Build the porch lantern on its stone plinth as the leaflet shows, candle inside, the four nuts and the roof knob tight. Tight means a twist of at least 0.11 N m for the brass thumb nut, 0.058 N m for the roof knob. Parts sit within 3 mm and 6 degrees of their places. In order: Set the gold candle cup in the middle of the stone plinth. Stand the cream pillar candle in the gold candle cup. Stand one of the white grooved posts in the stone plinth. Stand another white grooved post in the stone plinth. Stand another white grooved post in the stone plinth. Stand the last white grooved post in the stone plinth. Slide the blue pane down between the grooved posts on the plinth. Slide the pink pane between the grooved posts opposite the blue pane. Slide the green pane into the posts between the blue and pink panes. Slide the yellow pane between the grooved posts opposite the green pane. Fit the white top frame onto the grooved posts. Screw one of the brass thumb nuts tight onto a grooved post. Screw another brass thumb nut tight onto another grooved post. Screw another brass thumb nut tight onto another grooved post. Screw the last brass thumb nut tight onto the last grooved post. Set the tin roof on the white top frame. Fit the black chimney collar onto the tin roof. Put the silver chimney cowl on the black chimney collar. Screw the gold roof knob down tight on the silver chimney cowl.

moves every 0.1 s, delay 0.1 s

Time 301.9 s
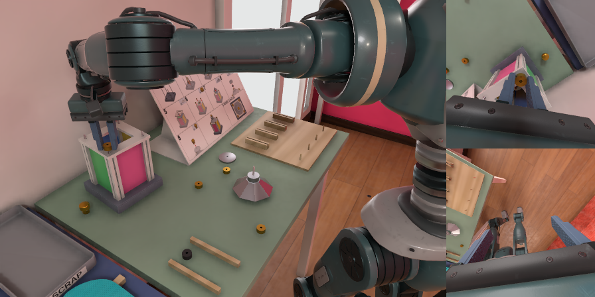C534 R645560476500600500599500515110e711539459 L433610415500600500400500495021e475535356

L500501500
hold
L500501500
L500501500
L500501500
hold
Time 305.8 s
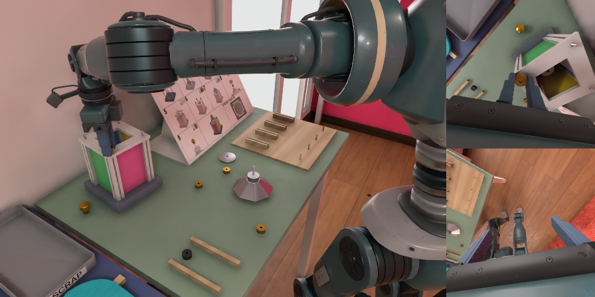C534 R645560476500600500599500515110e711538459 L434613415501600500505500600021e475536356

L500500499500537500500
L500500499500537500500
L500499500500537500500
L500500500500537500500
L500500500500536500500
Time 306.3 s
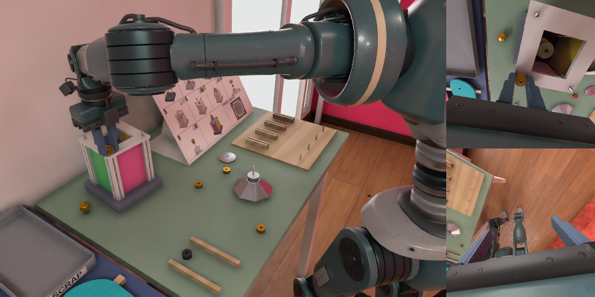C534 R645560476500600500599500515110e711538459 L434613415501600500569500572021e475537355

L500500500500536500500e500503499
L500500500500536500500e500504499
L500500500500529500500
L500500499500521500500
L500500499500511500500
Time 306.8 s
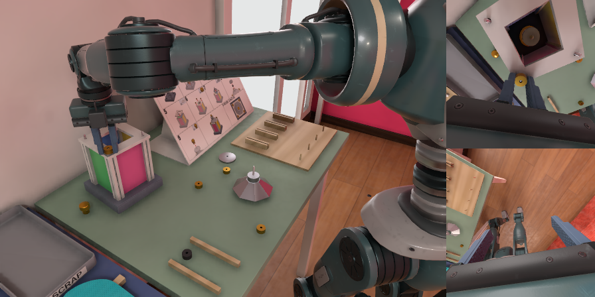C534 R645560476500600500599500515110e711538459 L434613414500600500599500515021e475537355

hold
hold
L500500500500508500500
L500500500500518500500
L500500500500527500500
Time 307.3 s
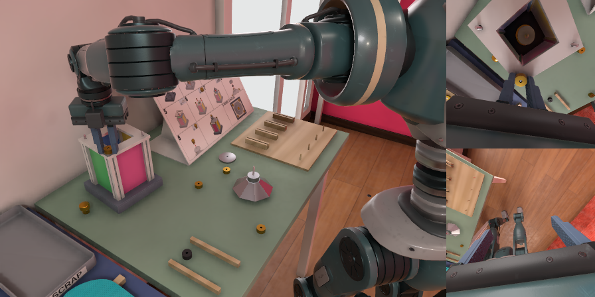C534 R645560476500600500599500515110e711538459 L434613414500600500600500500021e475537355

L500500500500534500500
L500500500500537499500
L500501499500538499500e500504499
L500501500500538500500
L500501500500538500500
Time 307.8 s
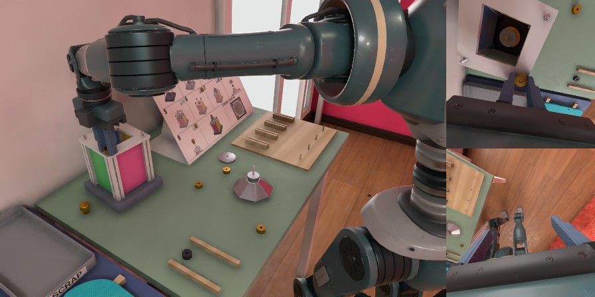C534 R646560476500600500599500515110e711538459 L434613414500600500580499441021e475538355

L500501500500538500500
L500501500500539500500
L500501500500539500500
L500500500500538499500e500503500
L500500500500538499500e500504499
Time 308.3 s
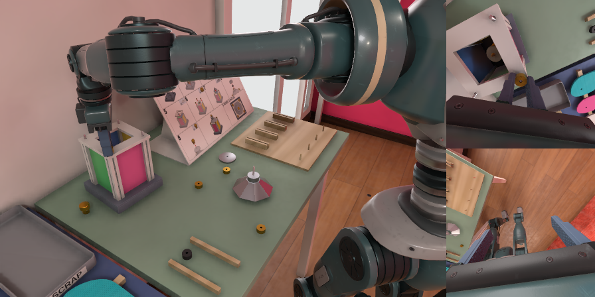C534 R646560476500600500599500515110e711538459 L433613414500600500519500402021e475537355

L500500500500538500500e500502500
L501501500500538500500
L501501500500537500500
L501501500500530500500
L501501500500522500500
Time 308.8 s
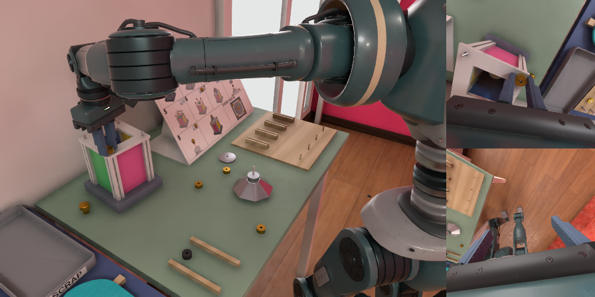C534 R646560476500600500599500515110e711539459 L433613415500600500449500414021e475538355

L501501499500511500500
hold
hold
L501501499500500499514
L501501500500500499511
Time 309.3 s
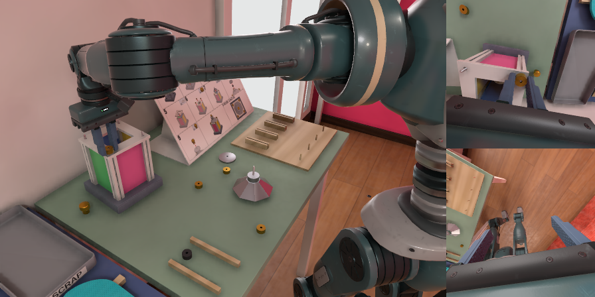C534 R646560476500600500599500515110e711539459 L433613415500600500433500426021e475538355

hold
hold
L500500500500498500500
L500500500500489500500
L500500500500477500500
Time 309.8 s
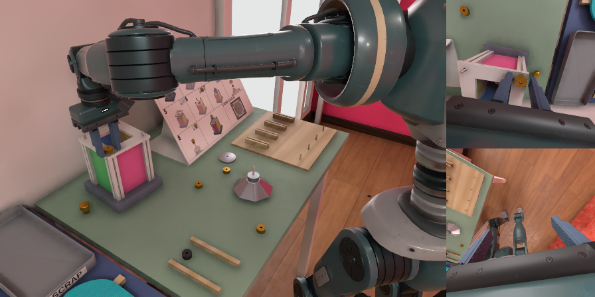C534 R646560476500600500599500515110e711539459 L433613415501600500433500425032e475538355

L499500500500463500500e500502499
L499500500500453500500e500503499
L500500501500449500500
L501500500499448500500
L500499500499448500500
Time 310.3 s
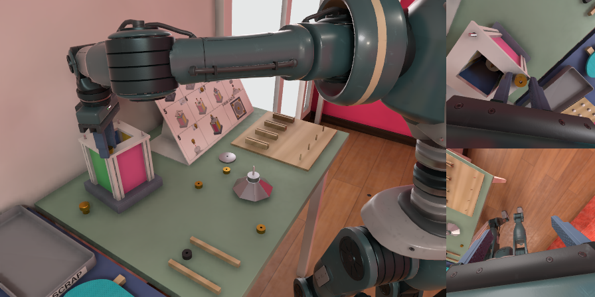C534 R645560476500600500599500515110e711538459 L433613414501600500500500400032e475538355

L500499500500448500500e500501499
L500500500500448501500e501502498
L500500500500447500500
L500500500500447500500
L500499500500448500500
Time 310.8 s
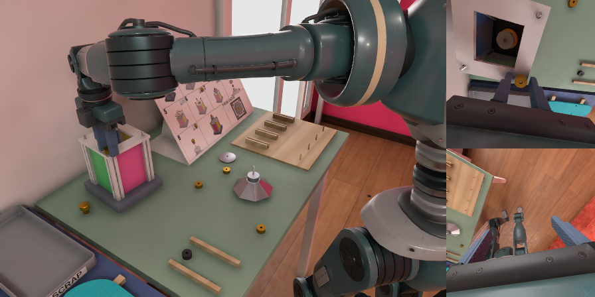C534 R646561476500600500599500515110e711539459 L434613415501600500584499446032e475538356

L500500499500449500500
L500500500500447500500e500501499
L500500500500448500500e500502499
L500500500500449500500
L500501500499448500500
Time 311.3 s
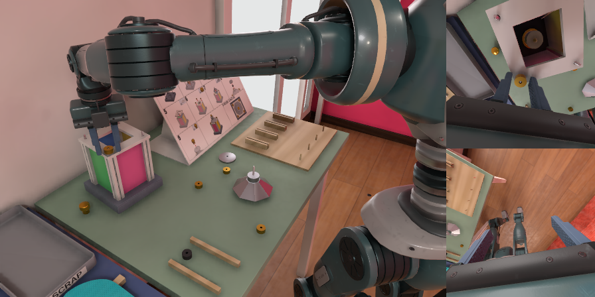C534 R645560476500600500599500515110e711538459 L434613415501600500591499542032e475537355

L500500500499448500500
L500500500500448500500e500501500
L500500500500447500500e501502498
L500500500500448500500
L500500500500448500500
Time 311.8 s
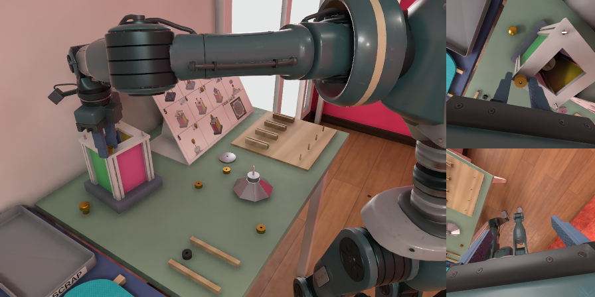C534 R646560476500600500599500515110e711539459 L434613415501600500513500599032e475537356

L501500500500448500500
L501500500499448500500e500501500
L500500499499448500500
L499500500500448500500
L499500500500448500500
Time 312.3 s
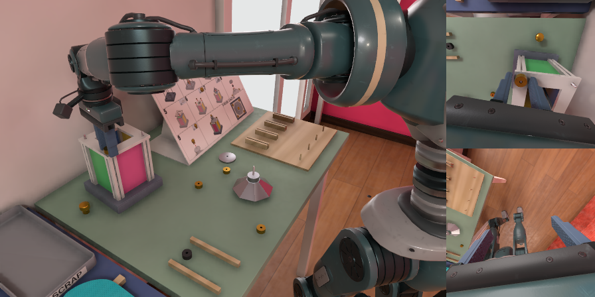C534 R646560476500600500599500515110e711539459 L434613415500600500423500564032e475536356

L500500500500449500500
L500500501500459500500e500502499
L500500501500471500500
L500500500500484500500
hold
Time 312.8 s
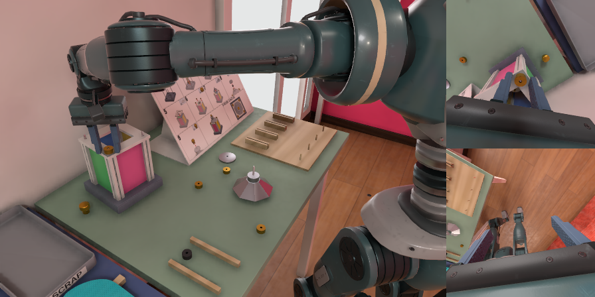C534 R645560476500600500599500515110e711538459 L433613415500600500401500488032e475536356

hold
L500500500500500500482
hold
hold
hold
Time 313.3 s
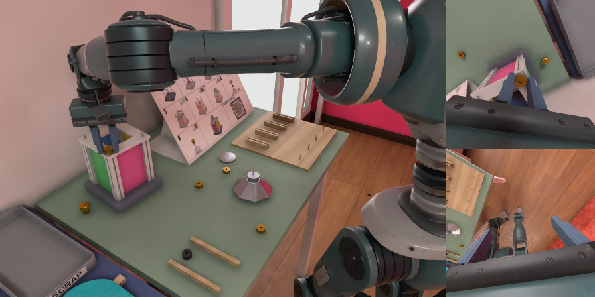C534 R646560476500600500599500515110e711538459 L433613415500600500402500483022e475536356

L500500500500502500500
L500500500500510500500
L500500500500520500504
L500500500500532500500
L500500500500541500500
